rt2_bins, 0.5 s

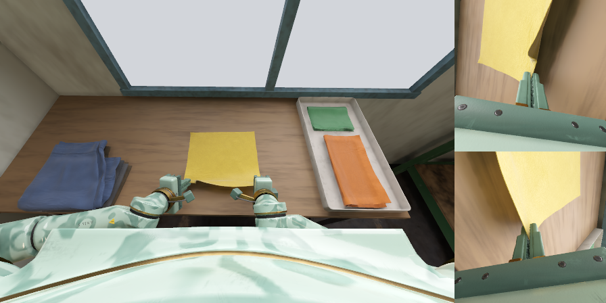R 321 -107 823, 66 -1 -75, 75 -1 66, 2. L 324 148 820, 63 -27 -73, -75 1 -66, 2. Base. Head 0 60. Camera 115 0 1409, 50 0 -87, 0 -100 0

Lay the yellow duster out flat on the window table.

0 112 129 118 129 124 128 255 112 128 119 128 125 130 252 128 128 128 128 128
